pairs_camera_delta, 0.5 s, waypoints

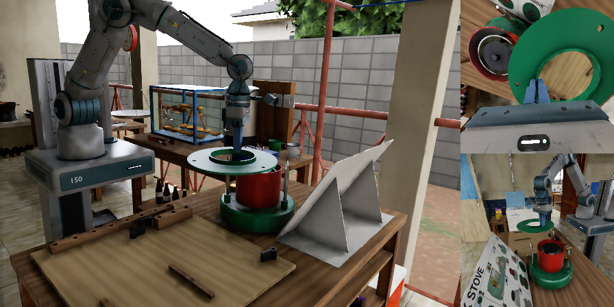R 21 -16 929, -3 97 25, -23 24 -94, 4. Camera 1279, 2 -97 -26

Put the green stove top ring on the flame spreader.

position x=+56 y=-63 z=+86 rotation rx=+0.0 ry=-0.5 rz=-0.1 grip=-4
